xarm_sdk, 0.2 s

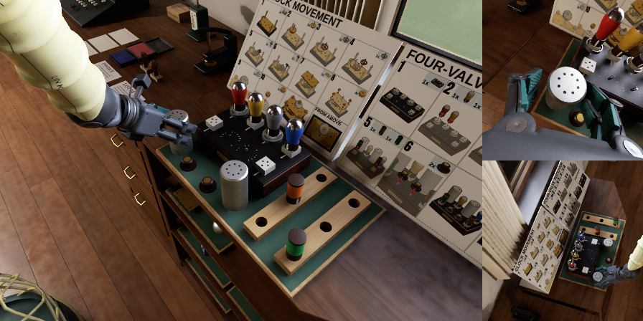R 739 -17 88, 68 21 -71, 30 -95 0, 80. Camera 554 -599 596, 37 58 -73, 84 -54 -1
arm.set_servo_cartesian([739.4, -16.5, 88.4, 179.7, -45.1, 17.5])
arm.set_gripper_position(610)

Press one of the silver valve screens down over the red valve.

arm.set_servo_cartesian([739.5, -17.0, 88.2, 179.7, -45.2, 17.5])
